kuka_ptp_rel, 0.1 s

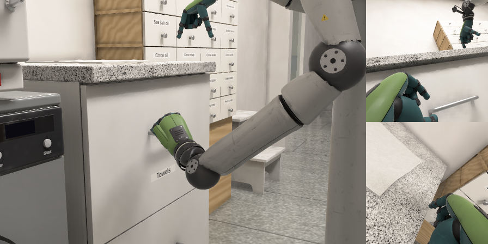R joints 60 18 -57 89 42 -77 29, 618 0 989, 0 0 -100, 89 46 0, 72, tips 15 -12 123, 16 105 124, 6 44 75, -10 40 67, -21 39 60. L joints -21 -1 24 71 150 -67 -134, 367 284 728, 90 -31 -30, -35 -14 -92, 18, tips 15 -23 124, 15 -70 125, 7 -43 74, -10 -40 66, -22 -39 60. Camera -442 842 923, 79 -59 -17, -60 -80 0

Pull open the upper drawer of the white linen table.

R: GRIP(71.5)
L: PTP_REL {A1 0.99, A2 -0.09, A3 -0.07, A4 -0.91, A5 -0.33, A6 0.11, A7 -0.25}
L: GRIP(15.2)
L: SET_thumb({thumb_x 0.3, thumb_y -3.7, thumb_z 0.2})
L: SET_index({index_x 0.2, index_y 3.2, index_z 0.5})
